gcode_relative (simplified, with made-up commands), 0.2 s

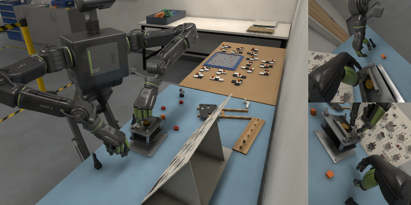R 478 -169 57, 0 0 -100, 66 75 0, 31, tips 15 24 125, 24 70 125, 6 69 125, -10 40 66, -21 39 59. L 460 -34 142, 0 -2 -100, -44 90 -2, 7, tips 15 -31 124, 15 -63 125, 7 -44 73, -10 -39 64, -22 -40 58. Base. Camera 1116 -468 673, -69 52 -50, 61 79 -2

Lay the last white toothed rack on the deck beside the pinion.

T1 G91 G1 X0.0 Y0.0 Z0.0 A0.0 B0.0 C0.0 S30.8
T2 G91 G1 X1.7 Y16.2 Z9.8 A0.1 B0.0 C1.0 S9.8
T2 M100 (thumb) 0.6 3.6 0.0
T2 M100 (index) 0.1 -3.2 0.1
T2 M100 (ring) 0.1 -0.3 1.1
T2 M100 (little) -0.3 -0.4 1.1
